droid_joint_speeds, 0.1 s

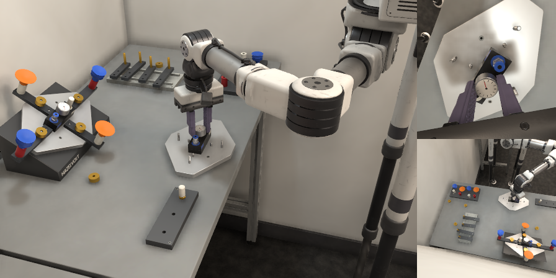R joints -81 94 90 125 -93 -88 3, 612 126 920, 0 0 -100, 73 69 0, 30. Torso joints 653. Base. Camera 289 1085 1573, 25 -79 -56, -96 -29 -1

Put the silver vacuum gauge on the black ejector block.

[0.00, 0.06, -0.06, -0.01, -0.08, -0.02, 0.01, 1.00, -0.012, 0.000, 0.000, 0.00]
